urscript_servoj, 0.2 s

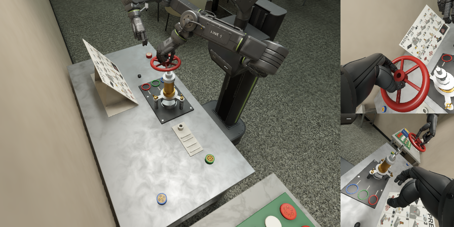R joints 128 55 -110 86 140 -81 -54, 493 -238 322, 0 0 -100, 11 99 0, 45, tips 13 10 104, 20 68 106, 5 68 105, -8 34 55, -17 33 50. L joints 137 30 -105 95 106 -69 43, 509 52 389, 0 0 -100, -93 37 0, 15, tips 12 -20 104, 12 -57 104, 5 -38 53, -9 -36 47, -18 -35 42. Torso joints 592. Base. Camera 816 653 916, -29 -53 -80, -88 48 0
servoj([2.2305, 0.9652, -1.9240, 1.4943, 2.4410, -1.4118, -0.9435]) # right
rq_move(111) # right
set_thumb([0.013, 0.010, 0.104]) # right
set_index([0.020, 0.068, 0.106]) # right
set_middle([0.005, 0.068, 0.105]) # right
set_ring([-0.008, 0.034, 0.055]) # right
set_little([-0.017, 0.033, 0.050]) # right
servoj([2.3965, 0.5316, -1.8347, 1.6584, 1.8523, -1.2072, 0.7484]) # left
rq_move(208) # left
set_thumb([0.012, -0.020, 0.104]) # left
set_index([0.012, -0.057, 0.104]) # left
set_middle([0.005, -0.038, 0.053]) # left
set_ring([-0.009, -0.036, 0.047]) # left
set_little([-0.018, -0.035, 0.042]) # left
set_torso([0.592])
set_base([0.000, 0.000, 0.0000])

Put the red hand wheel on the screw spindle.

servoj([2.2306, 0.9663, -1.9241, 1.4959, 2.4405, -1.4109, -0.9434]) # right
rq_move(110) # right
servoj([2.3979, 0.4808, -1.7736, 1.7139, 1.8796, -1.1869, 0.7641]) # left
rq_move(254) # left
set_thumb([0.015, -0.051, 0.092]) # left
set_index([0.018, -0.028, 0.092]) # left
set_ring([-0.009, -0.035, 0.047]) # left
